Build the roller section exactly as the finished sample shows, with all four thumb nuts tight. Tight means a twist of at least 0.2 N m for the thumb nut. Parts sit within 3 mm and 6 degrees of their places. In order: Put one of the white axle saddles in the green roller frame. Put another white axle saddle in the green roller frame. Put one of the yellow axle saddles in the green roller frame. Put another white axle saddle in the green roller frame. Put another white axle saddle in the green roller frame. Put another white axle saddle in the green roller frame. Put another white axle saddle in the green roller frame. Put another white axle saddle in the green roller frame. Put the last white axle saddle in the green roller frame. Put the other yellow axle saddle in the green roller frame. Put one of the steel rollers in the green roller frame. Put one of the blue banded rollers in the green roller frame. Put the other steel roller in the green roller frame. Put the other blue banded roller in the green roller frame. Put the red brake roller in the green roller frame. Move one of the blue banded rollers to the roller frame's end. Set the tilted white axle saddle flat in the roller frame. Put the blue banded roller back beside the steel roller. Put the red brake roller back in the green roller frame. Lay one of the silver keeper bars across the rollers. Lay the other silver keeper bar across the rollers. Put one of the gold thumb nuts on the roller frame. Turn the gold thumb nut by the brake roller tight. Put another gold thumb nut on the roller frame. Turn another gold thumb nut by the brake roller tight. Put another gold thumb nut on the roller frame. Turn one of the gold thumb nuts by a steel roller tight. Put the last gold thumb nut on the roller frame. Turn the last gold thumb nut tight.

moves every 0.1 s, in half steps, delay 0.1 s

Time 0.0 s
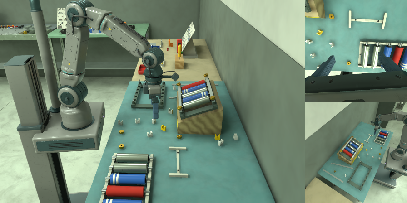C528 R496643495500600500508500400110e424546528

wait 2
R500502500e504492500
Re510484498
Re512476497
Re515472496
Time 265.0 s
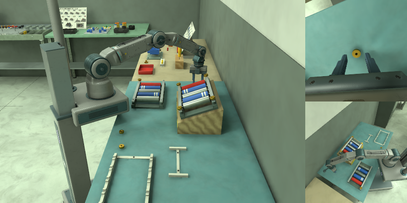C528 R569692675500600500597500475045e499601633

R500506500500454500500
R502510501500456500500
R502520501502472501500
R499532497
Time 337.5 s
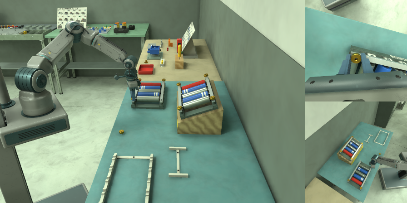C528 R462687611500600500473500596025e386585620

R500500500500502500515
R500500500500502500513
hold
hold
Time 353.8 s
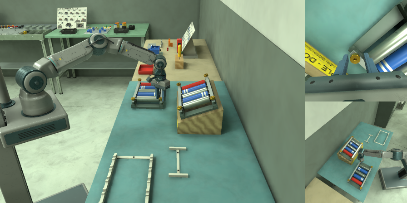C528 R503686608500600500428500570038e421597599

R502500496500494500500
R501500498500450500500e504500497
R500500500500406500500
R500500500500384500500
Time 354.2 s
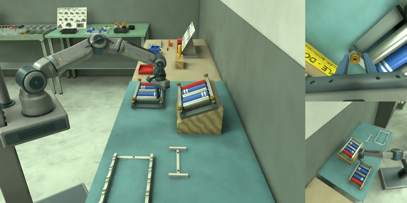C528 R503686608500600500421500561036e421597599

R501498498500378500500
R500498500500378500500
R500500500500378500500
R500500500500378500500e511490483
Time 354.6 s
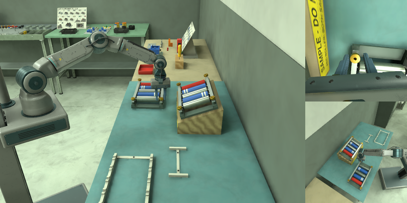C528 R503686607501600500402500478036e423593595

R499500502500378500500
R498500504499380502500
R500498500499380502500
R501498498500378500500
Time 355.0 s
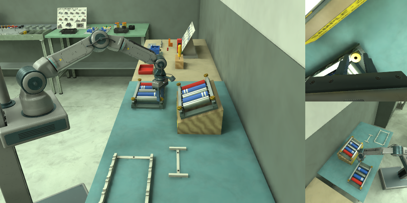C528 R503686608500600500457500410036e425591591

R500500500500378500500
R498500499500380500500
R500500500500380500500e511494481
R501500498500378500500
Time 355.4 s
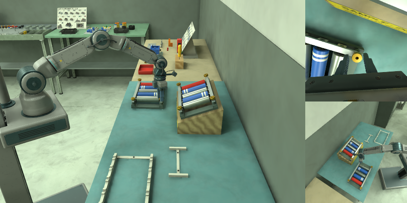C528 R503686608500600500543500410036e428589585

R502500501500378500500
R500500500500380500500
R500500500500380500500
R500500500500378500500
